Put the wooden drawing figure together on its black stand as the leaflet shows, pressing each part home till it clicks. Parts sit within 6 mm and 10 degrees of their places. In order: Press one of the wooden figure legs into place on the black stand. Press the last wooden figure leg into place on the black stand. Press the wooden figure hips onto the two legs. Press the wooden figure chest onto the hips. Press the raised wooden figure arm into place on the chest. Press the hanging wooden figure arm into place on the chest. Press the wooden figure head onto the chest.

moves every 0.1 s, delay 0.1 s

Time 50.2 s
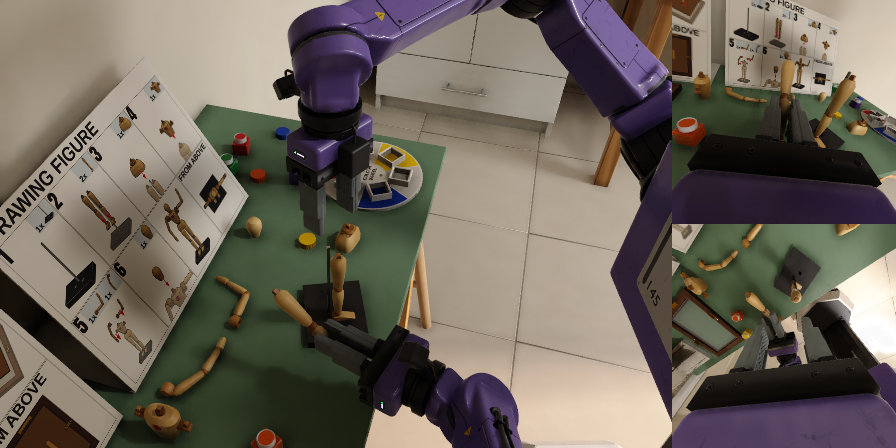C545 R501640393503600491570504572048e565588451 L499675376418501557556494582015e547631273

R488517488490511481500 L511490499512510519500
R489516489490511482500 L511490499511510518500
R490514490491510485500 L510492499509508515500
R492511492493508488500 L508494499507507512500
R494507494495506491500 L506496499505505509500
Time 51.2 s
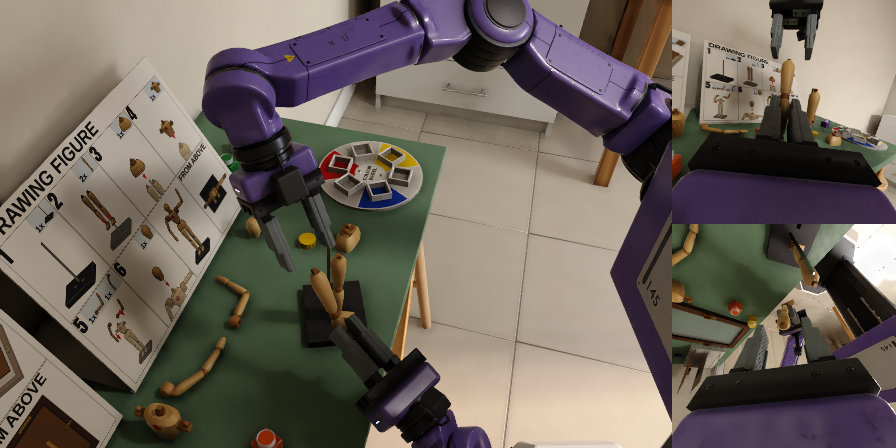C545 R495649387533589469582489556048e552600441 L505669376435463567572500570015e548641271

hold
hold
R503507497
R505514494500501500500
R508520492
R508523492
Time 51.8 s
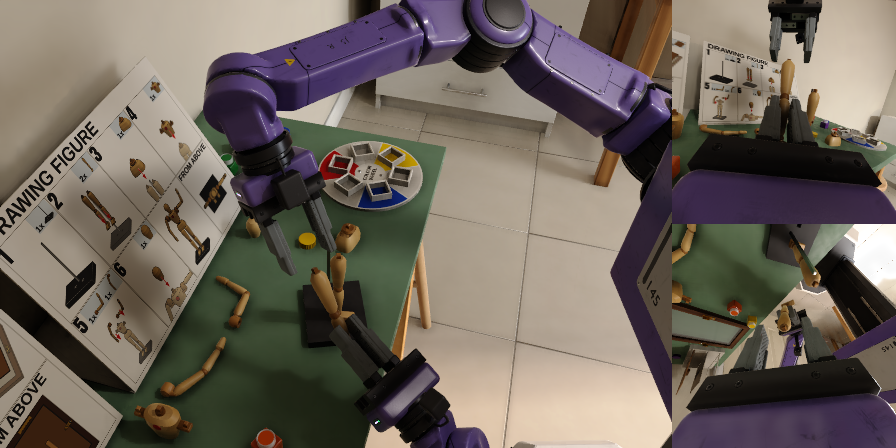C545 R495651386533589469582489556048e552601441 L505669376435463567572500570015e548642271

R508523492
R508521493
R505514495
R503507497
hold
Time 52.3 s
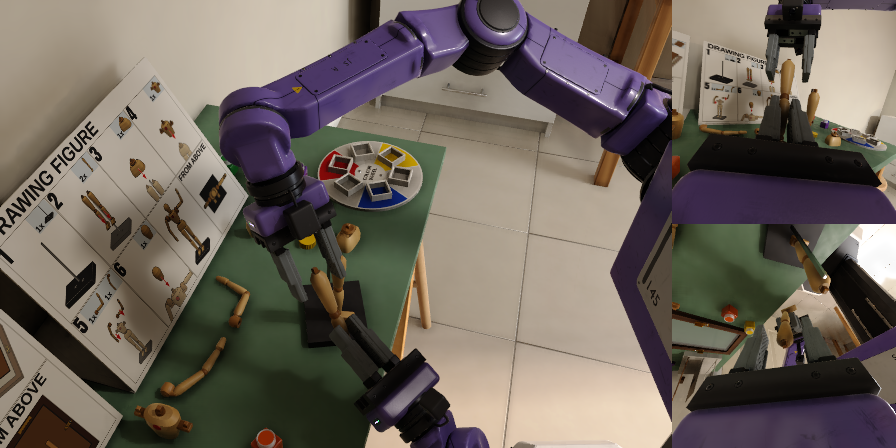C545 R499659383533589469583489555048e552604444 L505669376435463567572500570015e548642271

R501500500500501500460
R500500500500501500460
R500500500500500500460
hold
hold
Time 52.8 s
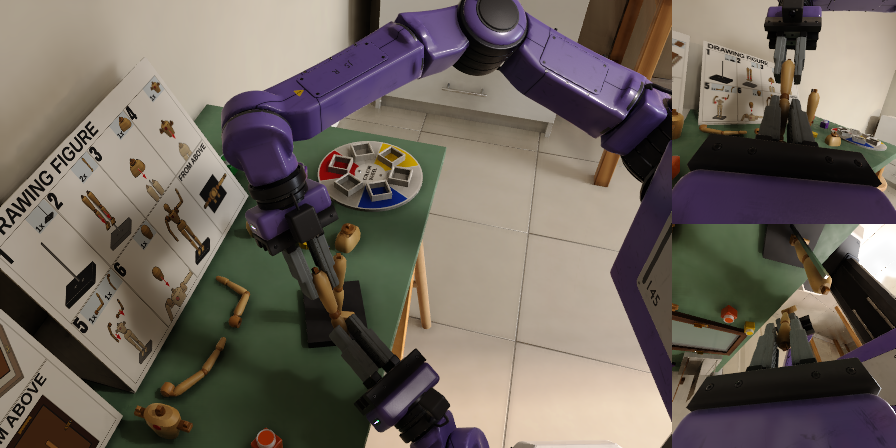C545 R499660383533589468583489555021e552604444 L505669376436463567572500569015e548641271

hold
L501499500500500500537
hold
L500499500
hold
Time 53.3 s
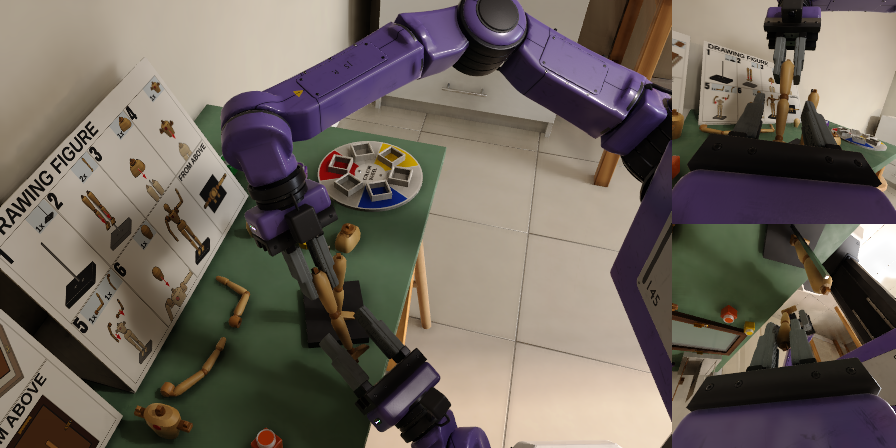C545 R499660383533589468583489555021e552604444 L505669376435463566572500570052e548642271

hold
hold
R496495506500501501500 L508498492
R492489511501502501500 L518497482
R492479518504505502500 L528494471
R497469521507509503500 L534491465
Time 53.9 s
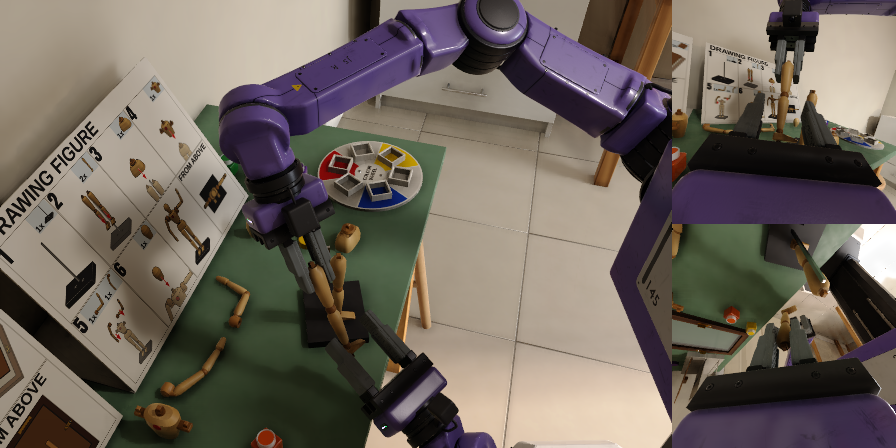C545 R497658385532589468584490554021e552603444 L508669373435463567572500570052e549641269

R504460523511514505500 L533490467
R511455523513517506500 L528490472
R514453522514519507500 L518493483
R515452522515519506500
R515453523515519506500
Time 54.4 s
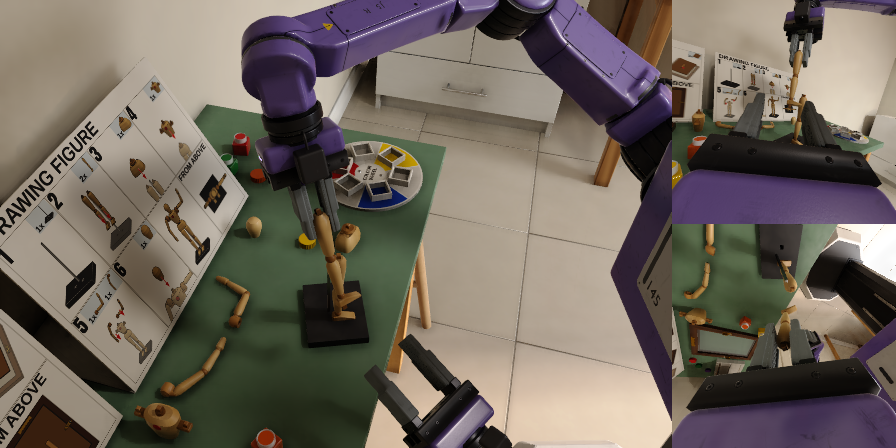C545 R500642394518596477594490534021e560593449 L519665361435463567572500570052e555638256

R516455523515519506500
R516463523515519506500
R517475523515519507500
R516496522515519506500
R515517521514518506500
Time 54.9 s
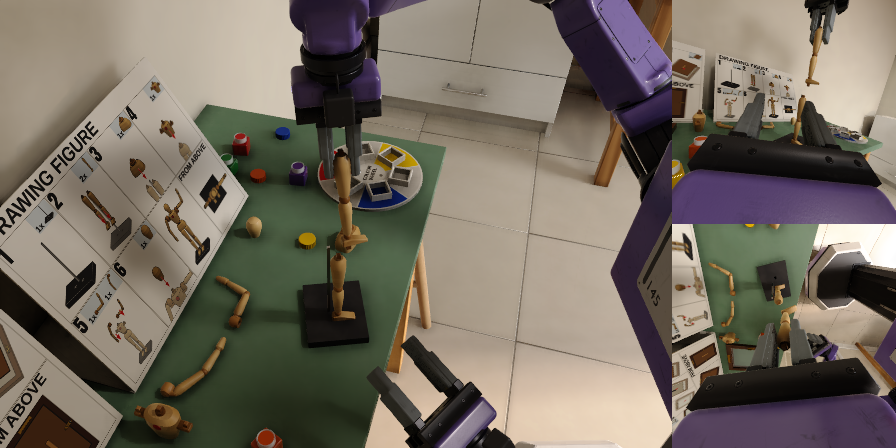C545 R506627403505600494600495506021e572582452 L519665361435463566572500570052e556638256

R511540516511513504500
R506557511507508503500e500510515
R503567505503504501500e493516514
R502569503501502501500
R502562501
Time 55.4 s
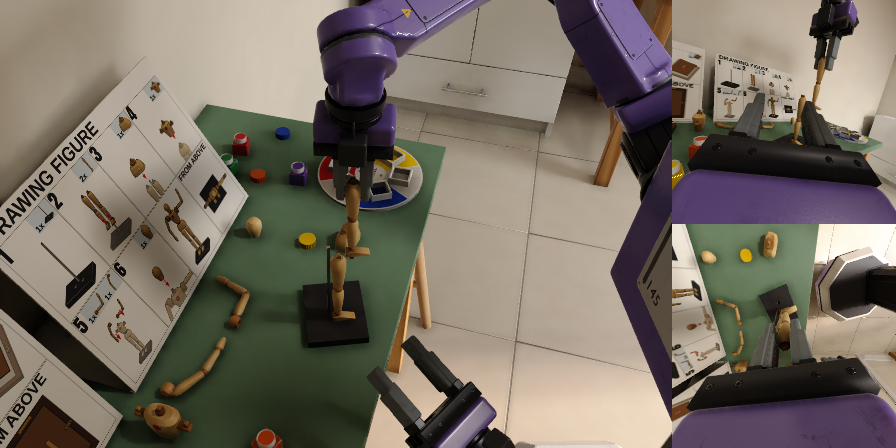C545 R509645409501600506599500490021e575583457 L519665361435463567572500570052e556638256

R502551501500501501500
R501536500 L501499500
R501524500500501500500
R501514500
R500508500
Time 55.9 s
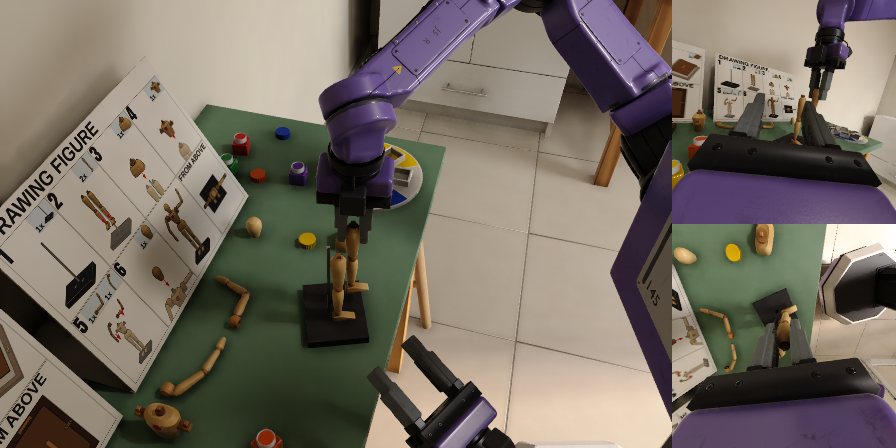C545 R510663409500600507599501489021e571589460 L519665361435463566572500570052e556638255

R500504500
hold
hold
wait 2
R494500500
R487501499
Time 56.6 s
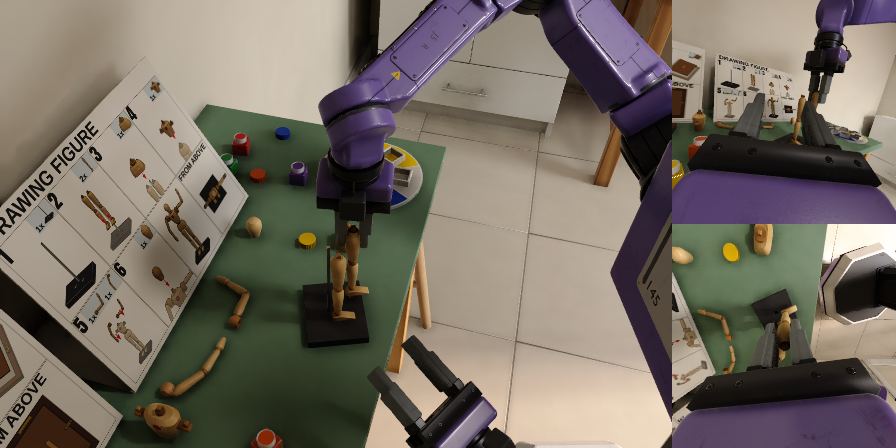C545 R510664409500600507599500488021e570590460 L519665361435463566572500570052e556638255

R483503499501499501500
R484504498
R489506499
R494505500
R498504500
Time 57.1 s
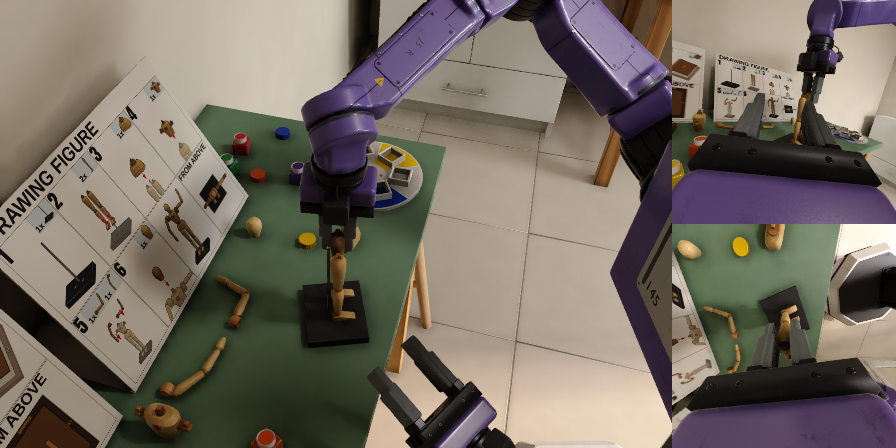C545 R504666408500600507599501489021e567591457 L519665361435463566572500570052e556638255

hold
R500501500
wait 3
R501501499
R501503499
R501505499
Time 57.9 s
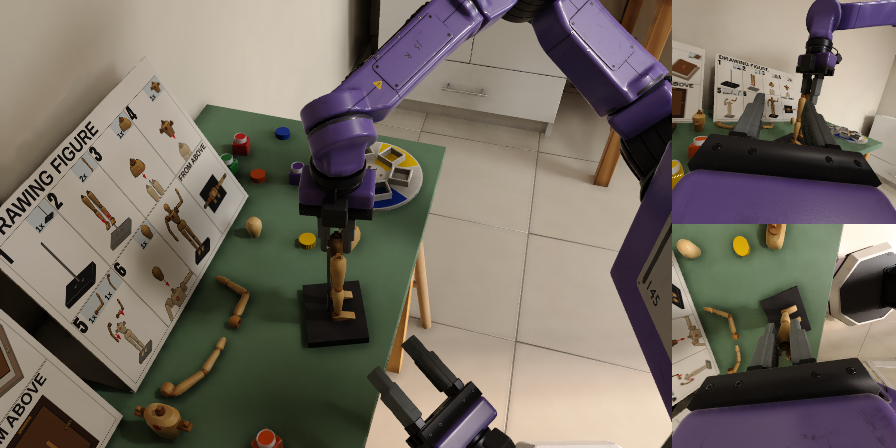C545 R504667408499600507599501489021e566592457 L519665361435463566572500570052e556638255

R500507500
R500508500
R500508500
R500508500
hold
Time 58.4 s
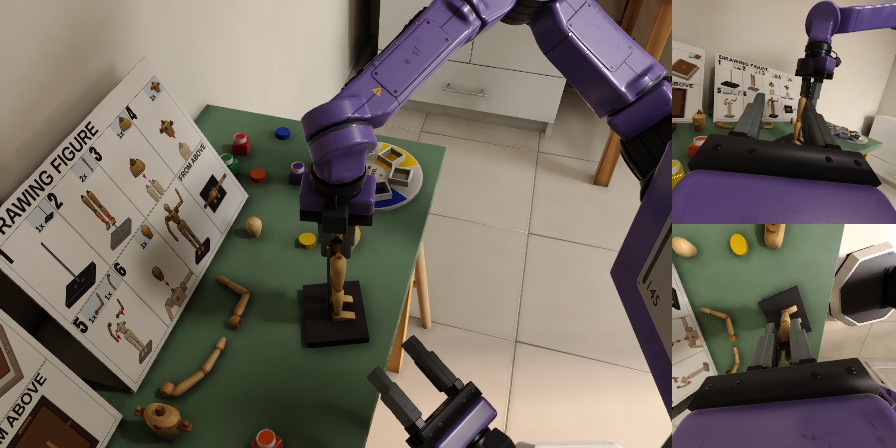C545 R504669408499600507599501489021e566593457 L519665361435463566572500570052e556638255

hold
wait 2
R501502500
R500499500
L499500500
hold
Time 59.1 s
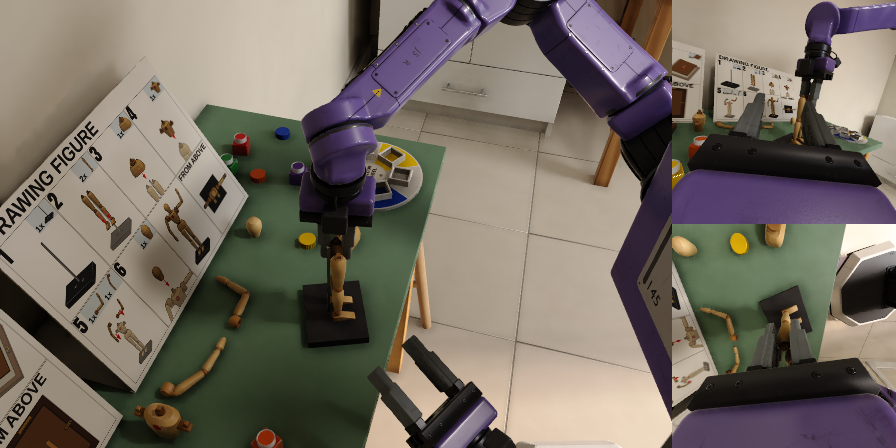C545 R504670408499600507599502489021e566593457 L520665361435463566572500570052e556638256

R501498500
hold
hold
R501498500500500500514
R501498500500500500513
hold
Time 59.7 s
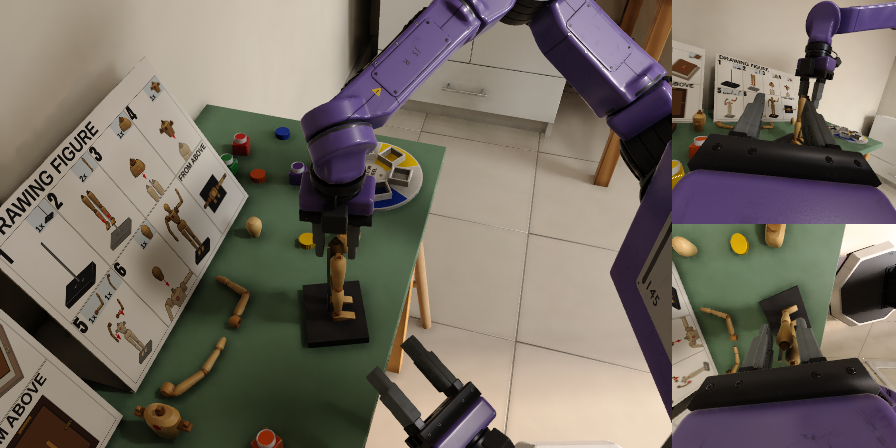C545 R504669408499600507599502489035e566593457 L519665361435463566572500570052e556638255

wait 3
R500500500
hold
hold
R500488499
R500475499
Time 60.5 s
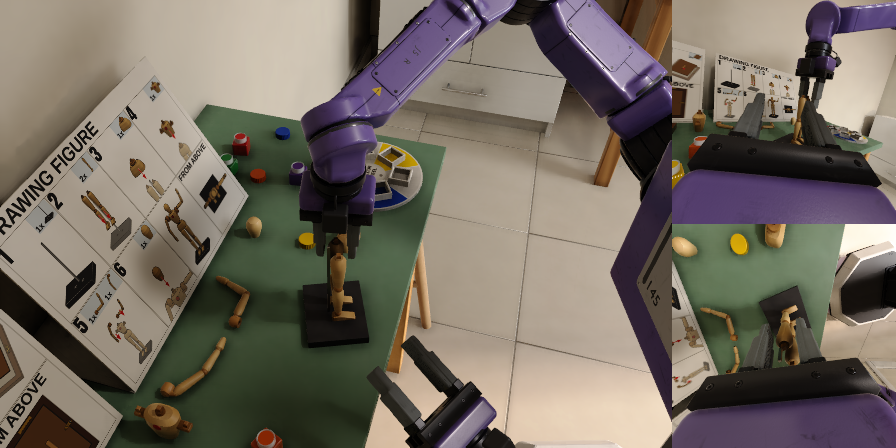C545 R504669408499600507599502489034e566592457 L519665361435463566572500570052e556638255

R501464500501498501500
R502464503503494502500
R504479509506489503500
R506497516509484504500
R507511520512481505500
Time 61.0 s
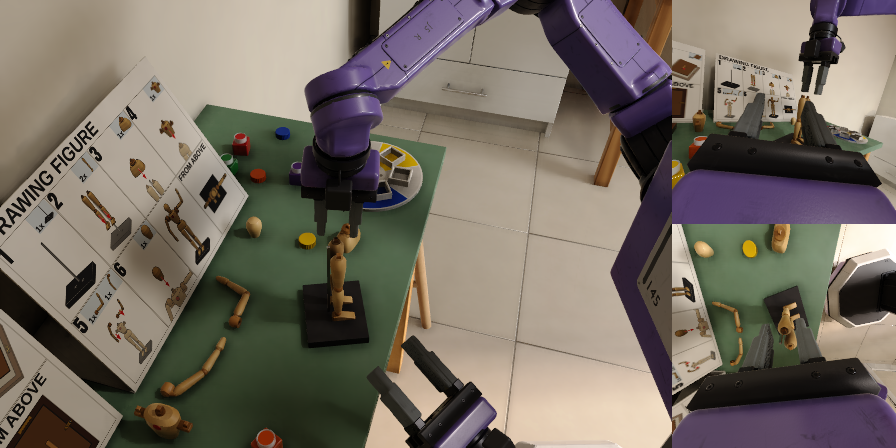C545 R504658409497599510600504495034e569588457 L519665361435463566572500570052e556638255

R508516521512479506540
R508517521513479506540
R508517521512479506532
R508517521512479506500
R508517521512479506500
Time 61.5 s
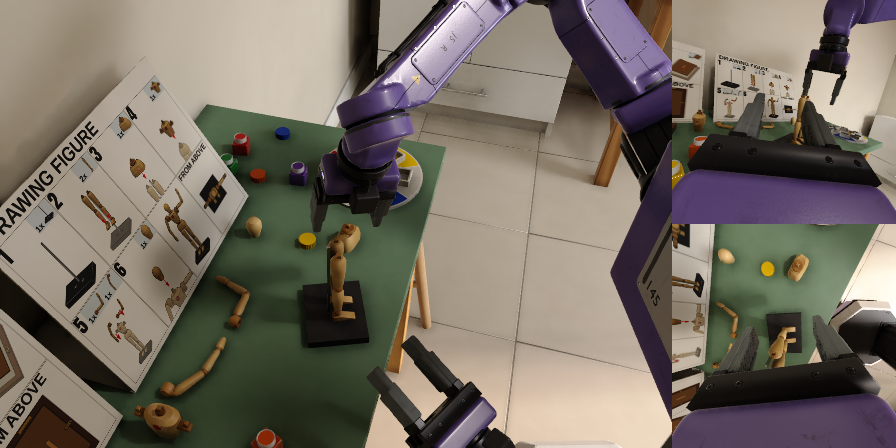C545 R507664417484596524597510524077e574587460 L519665361435463567572500570052e556638255

R508517520513479506500
R508517520513479506500
R508517520512479505500
R507516520512479505500
R508517520512479505500
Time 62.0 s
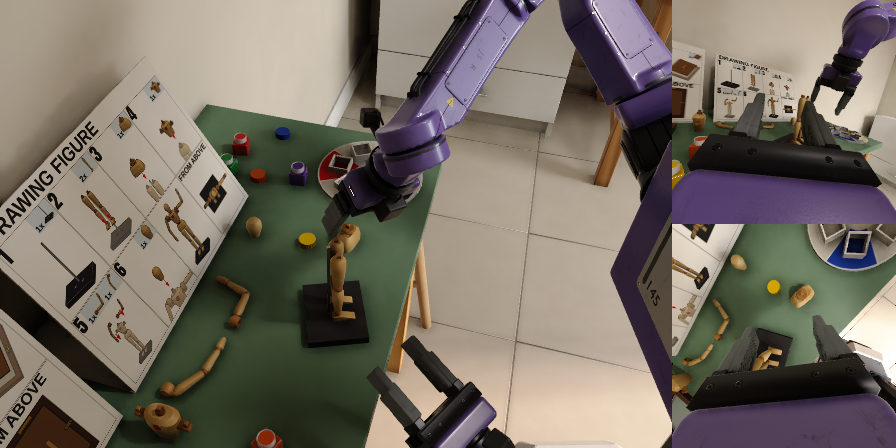C545 R510671426468589533584511553077e579586465 L519665361435463567572500570052e556638255

R508516519512479506500
R507516518512479506500e513499507
R507515517512480506500
R506514515511482505500
R506511512509485504500
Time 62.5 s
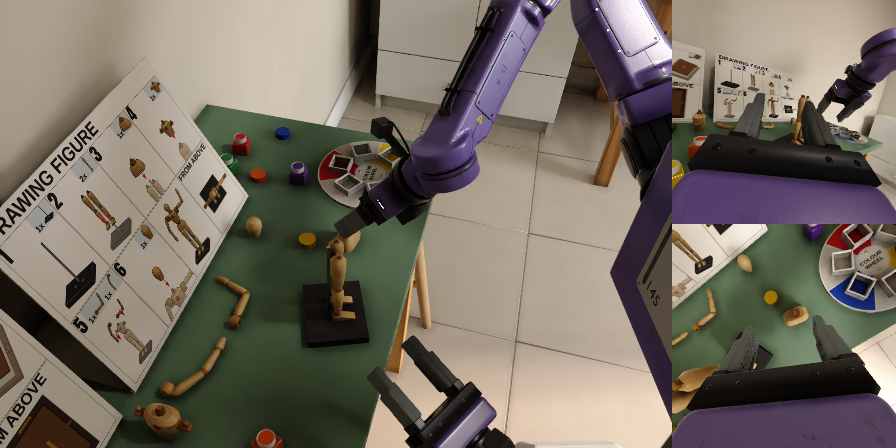C545 R513677434451580535564506577077e584587468 L519665361435463567572500570052e556638255

R504508509506490503500
R503505506504493502500
R502503503
R501502502
R500501501501499500500
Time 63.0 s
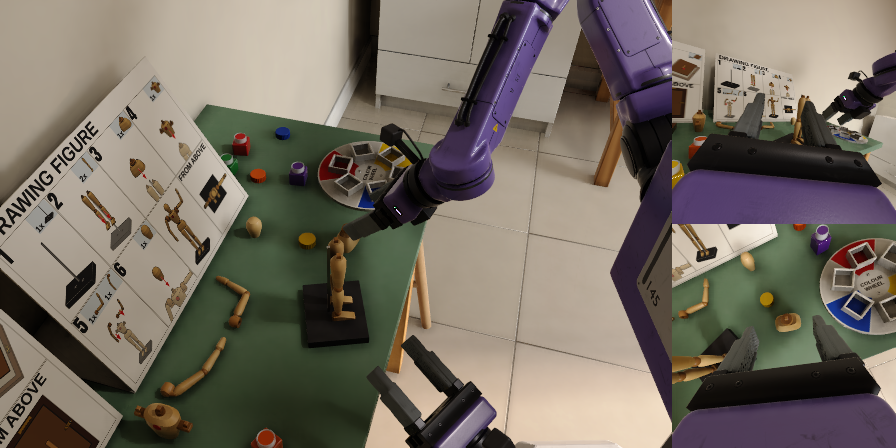C545 R515681437443575534551501586077e587587470 L519665361435463566572500570052e556638255

hold
hold
R497508503
R493516505
R489523508
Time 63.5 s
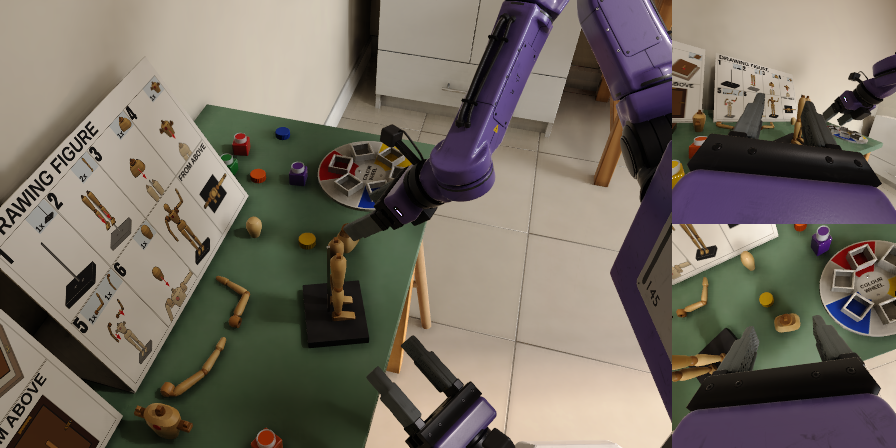C545 R515681438442574534550500587077e587587470 L519665361435463566572500570052e556638255

R488526508500499500500
R487526508
R488526508
R488525508
R489522507500499501500
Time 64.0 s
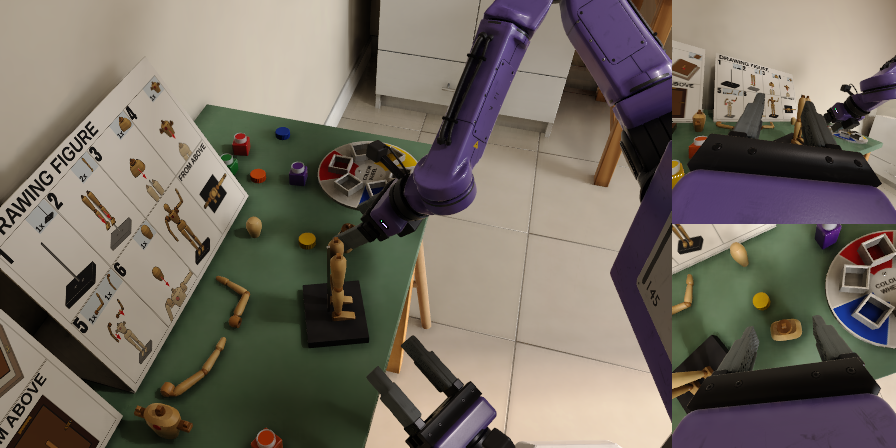C545 R510691441442574533550500587077e579592470 L519665361435463566572500570052e556638255

R493515505
hold
hold
R500500500
hold
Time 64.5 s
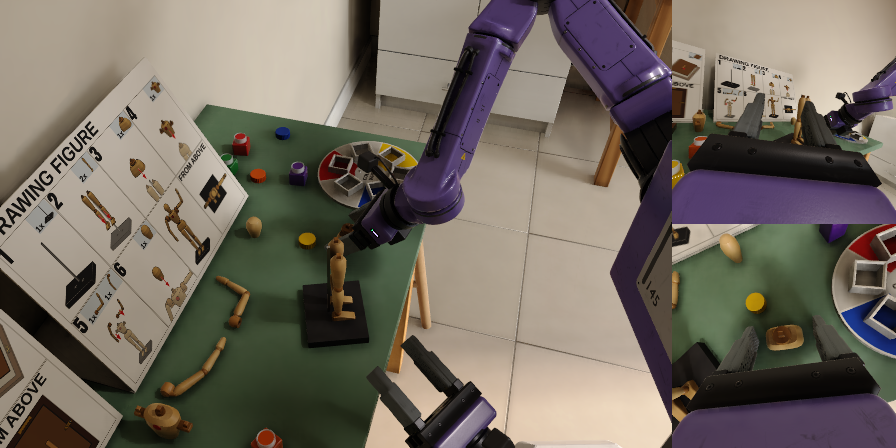C545 R507697443441574533549500587077e576596471 L519665361435463566572500570052e556638255

hold
R500500500500500500460
R500500500500500500460
R500500500500500500460
R500500500500500500490
R500500500500500500490
R500500500500500500490
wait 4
R501487499 L506500508502498503500
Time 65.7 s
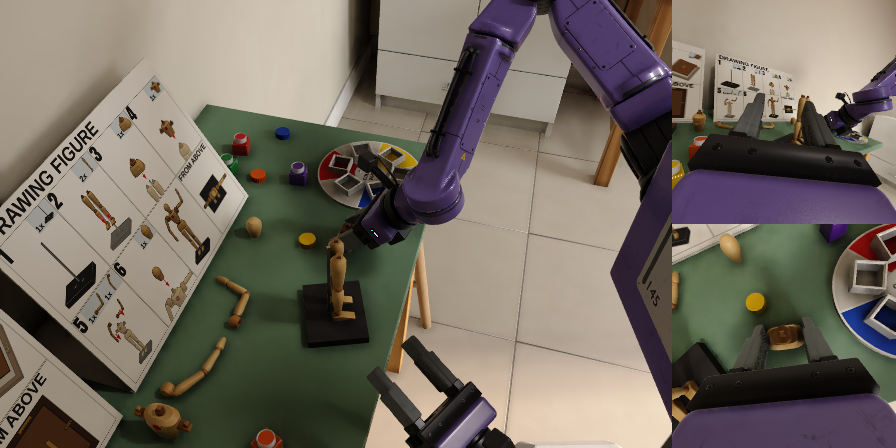C545 R507697443441574533549500587050e576596471 L519665361435463566572500570052e556638255

R502473496500498499500 L513499518506495505500
R506457488498495496500e531475502 L522499530510491508500
R511448480497490493500 L528498538513488511500
R515442471495486491500 L532499542515487512500e499573555
R517440465494483489500 L533499542516487512500
